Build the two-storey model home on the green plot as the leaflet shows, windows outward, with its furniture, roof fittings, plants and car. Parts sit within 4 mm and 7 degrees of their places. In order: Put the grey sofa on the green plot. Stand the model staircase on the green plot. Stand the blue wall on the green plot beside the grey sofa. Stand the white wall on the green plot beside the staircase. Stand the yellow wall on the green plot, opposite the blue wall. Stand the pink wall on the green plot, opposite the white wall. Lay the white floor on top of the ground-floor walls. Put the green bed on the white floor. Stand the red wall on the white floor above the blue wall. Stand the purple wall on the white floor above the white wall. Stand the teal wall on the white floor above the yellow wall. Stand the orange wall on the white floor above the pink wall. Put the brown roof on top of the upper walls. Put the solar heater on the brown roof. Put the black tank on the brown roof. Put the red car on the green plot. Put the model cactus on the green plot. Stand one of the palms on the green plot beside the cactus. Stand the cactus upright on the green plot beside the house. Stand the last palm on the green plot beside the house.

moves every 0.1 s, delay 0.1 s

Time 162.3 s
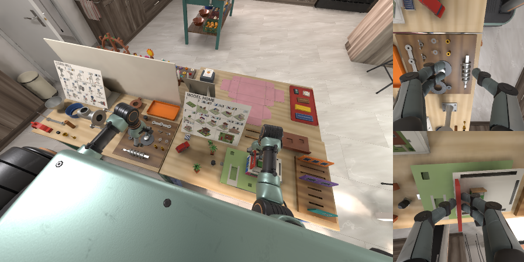C559 R581685320508600497595492471007t500488646i512512647m488512647e557625245 L429671338500600500466500406050t500534645i512467647m488467647e396611265

R500498498t500493500i500507500m500507500
R500494498
R501485498m500503500
R504477497500502500500
R521481487500510500500
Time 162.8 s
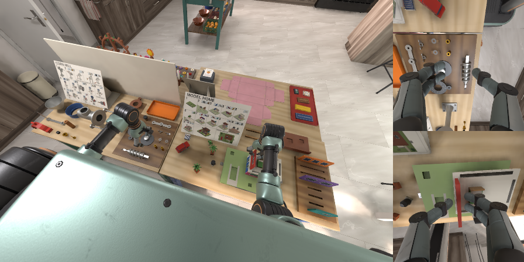C559 R581681320508600497595492471021t500481645i512519647m488519646e556625245 L429671337500600500466500406050t500534645i512467647m488467647e395611265

R540490475501519500500
R544500470501522501500
R539506471501519501500
R529505477500514501500
R518502485500510500500
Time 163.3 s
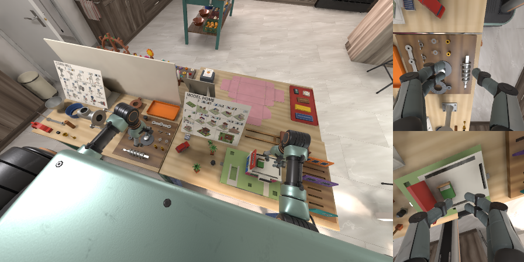C559 R600679308506600496581493442021t500480645i512519647m488519646e572626235 L429671338500600500466500406050t500534645i512467647m488467647e395611265

R508500493
hold
R499499499500500500500
hold
B501500500
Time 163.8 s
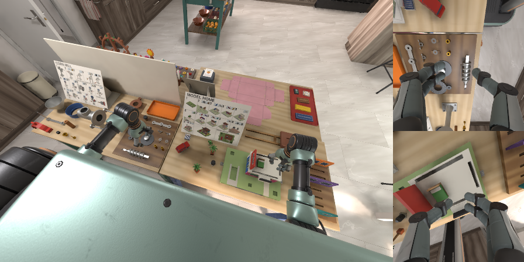C559 R603679305506600496577493437021t500480645i512519647m488519646e577626231 L429671338500600500466500406050t500534645i512467647m488467647e396611265

B508498500
B522494500
B536491500
B546489501
B551488501
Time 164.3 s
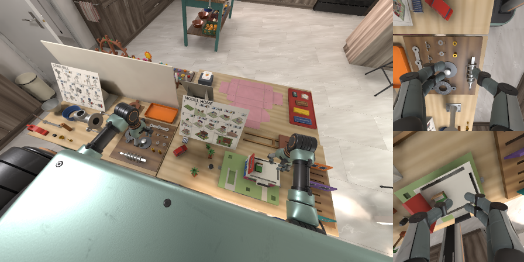C559 R604678306506600496577493437021t500480645i512519647m488519646e577626232 L430671339500600500466500406050t500534645i512467647m488467647e396612266

B551487500
B544489500
B531492500
B518496500
hold
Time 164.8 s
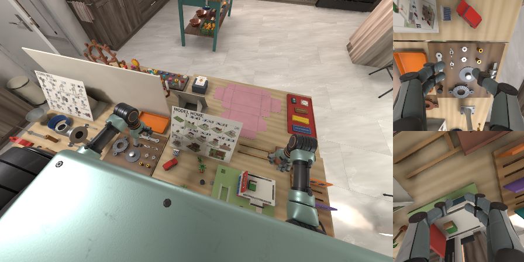C559 R602679303506600495577493437021t500480645i512519647m488519646e575626228 L428671336499600499467499406050t500534645i512467647m488467647e393611261

hold
hold
hold
hold
hold
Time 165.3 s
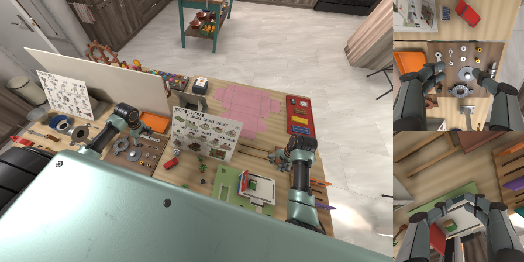C559 R604679306506600496577493437021t500480645i512519647m488519646e578626233 L430671338500600500466500406050t500534645i512467647m488467647e396611266

hold
hold
hold
hold
R509502493
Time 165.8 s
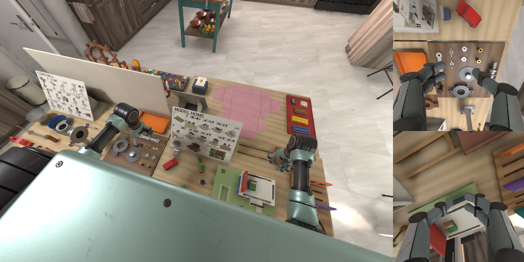C559 R603679305506600496577493437021t500480645i512519647m488519646e577626232 L429671338500600500466500406050t500534645i512467647m488467647e395611265

R519505486
R532508477500501500500
R542510471501503500500
R547511467501509501500
R549511465501516501500
